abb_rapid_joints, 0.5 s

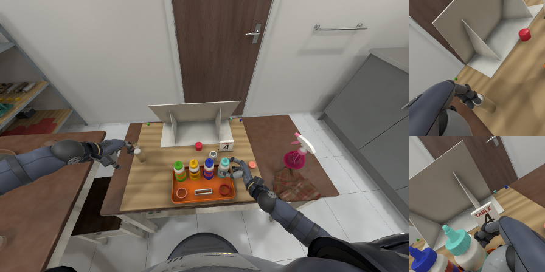R joints -15 37 -29 110 -44 -12 146, 440 -127 89, 42 83 -36, 89 -45 0, 38, tips 15 18 124, 23 70 125, 6 71 125, -10 43 56, -22 42 51. L joints 62 75 -86 115 55 -39 30, 481 301 153, 0 0 -100, -92 39 0, 60, tips 15 -10 125, 23 -84 125, 6 -84 125, -10 -41 66, -21 -39 59. Torso joints 744. Base. Camera 126 -7 701, 63 -6 -77, -9 -100 0
T_ROB_R: MoveAbsJ [-15.4,36.7,-28.7,110.2,-43.6,-11.7,146.4], vmax, fine, tool0;
T_ROB_R: g_MoveTo 37.7;
T_ROB_R: Set_thumb [14.9,18.2,124.3];
T_ROB_R: Set_index [23.2,70.4,125.3];
T_ROB_R: Set_middle [6.2,71.5,124.7];
T_ROB_R: Set_ring [-10.3,42.5,55.9];
T_ROB_R: Set_little [-21.9,41.9,51.2];
T_ROB_L: MoveAbsJ [62.2,75.4,-86.1,115.5,54.6,-38.8,30.3], vmax, fine, tool0;
T_ROB_L: g_MoveTo 59.6;
T_ROB_L: Set_thumb [15.2,-9.5,124.5];
T_ROB_L: Set_index [23.5,-84.1,125.5];
T_ROB_L: Set_middle [6.2,-84.2,125.1];
T_ROB_L: Set_ring [-9.6,-40.6,65.7];
T_ROB_L: Set_little [-21.4,-39.3,59.5];
Set_torso [744.0];
Set_base [0.0,0.0,0.0];

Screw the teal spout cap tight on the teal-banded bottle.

T_ROB_R: MoveAbsJ [-15.5,36.6,-28.6,110.1,-43.7,-11.6,146.4], vmax, fine, tool0;
T_ROB_R: g_MoveTo 58.0;
T_ROB_R: Set_thumb [15.2,6.4,124.4];
T_ROB_R: Set_index [23.3,83.8,125.5];
T_ROB_R: Set_middle [6.3,84.9,124.9];
T_ROB_R: Set_ring [-10.3,41.5,58.9];
T_ROB_R: Set_little [-21.9,40.4,53.2];
T_ROB_L: MoveAbsJ [62.2,75.4,-86.1,115.5,54.7,-38.8,30.3], vmax, fine, tool0;
T_ROB_L: g_MoveTo 59.8;
T_ROB_L: Set_thumb [15.2,-9.2,124.5];
T_ROB_L: Set_index [23.5,-84.3,125.5];
T_ROB_L: Set_middle [6.2,-84.4,125.2];
T_ROB_L: Set_ring [-9.6,-40.7,65.4];
T_ROB_L: Set_little [-20.8,-38.9,59.0];
Set_base [-0.2,0.0,0.0];
